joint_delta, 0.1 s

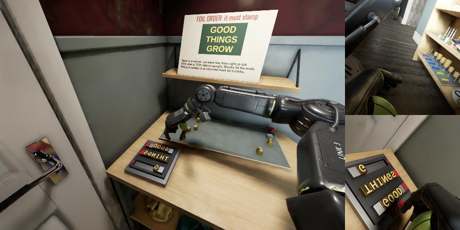R joints 111 63 -106 101 115 -57 -33, 487 -240 930, 7 -3 -100, 45 89 0, 21, tips 15 21 124, 15 72 126, 6 43 74, -10 41 65, -22 39 59. L joints 20 0 128 34 62 67 36, -63 380 401, -65 52 -56, 66 75 -7, 96, tips 15 12 123, 21 -106 124, 4 -106 125, -13 -107 122, -28 -104 102. Torso joints 306. Base. Head -26 31. Camera 101 -41 1299, 77 -38 -51, -44 -90 0

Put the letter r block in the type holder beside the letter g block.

R543511442497408542704501t500500500i500500500m500500500r500499500l500500500 L499501500497500501501500 B500500500
